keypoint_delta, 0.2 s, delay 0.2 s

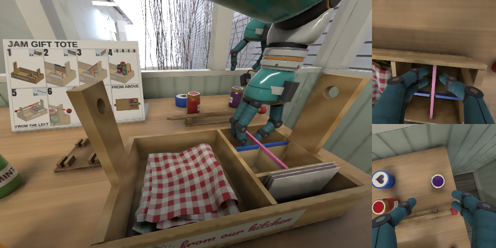R 221 45 508, -2 93 38, 100 1 3, 69, tips 0 -44 145, 12 42 147, -12 43 147. L 148 170 229, -7 100 -2, 98 8 20, 19, tips 0 19 145, 12 -18 147, -12 -18 146. Base. Head -10 30. Camera 227, 0 50 87, 100 0 0

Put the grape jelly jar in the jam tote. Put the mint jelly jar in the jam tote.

R500500500495500500504500500t500500500m500500500 L498466500505500501496499500t500502500i500498500m500498500 B500500500 E500500
